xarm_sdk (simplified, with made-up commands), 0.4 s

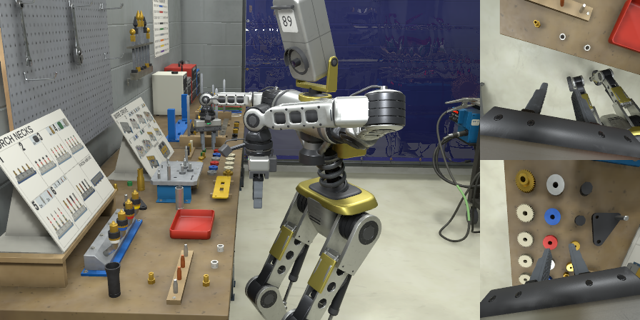R 124 -622 82, 1 8 -100, 99 -17 0, 34. L 375 223 183, 0 0 -100, -46 -89 0, 47. Base. Camera 940 1171 618, -46 -84 -29, -88 47 1
right.set_servo_cartesian([123.9, -622.2, 82.3, 180.0, -4.5, 80.4])
right.set_gripper_position(261)
left.set_servo_cartesian([375.0, 223.1, 182.9, 179.9, -0.1, -27.6])
left.set_gripper_position(365)
base.move(0.0, 0.0, 0.0)

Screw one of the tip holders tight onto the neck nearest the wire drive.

right.set_servo_cartesian([100.4, -713.9, 58.3, 180.3, -0.7, 84.1])
left.set_servo_cartesian([374.8, 223.3, 182.7, 179.9, 0.0, -27.6])
base.move(-0.1, 0.0, 0.0)
